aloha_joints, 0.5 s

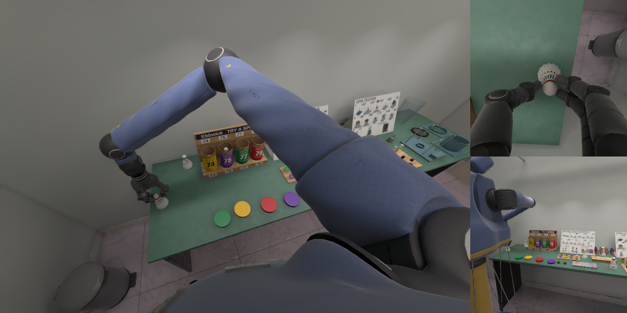R joints 94 -6 -115 95 -64 2 100, 610 241 90, 0 0 -100, 0 100 0, 24, tips 0 -24 176, 15 22 178, -15 24 178. Torso joints 783. Base. Camera 133 -24 816, 63 -20 -75, -30 -95 0
[1.647, -0.103, -2.011, 1.655, -1.121, 0.036, 1.747, 0.16, 0.000, -0.024, 0.176, 0.015, 0.022, 0.178, -0.015, 0.024, 0.178, 0.783, 0.000, 0.000, 0.000]

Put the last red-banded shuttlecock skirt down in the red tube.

[1.647, -0.103, -2.011, 1.654, -1.121, 0.036, 1.747, 0.03, 0.000, -0.017, 0.176, 0.015, 0.017, 0.178, -0.015, 0.019, 0.177, 0.783, 0.000, 0.000, 0.000]
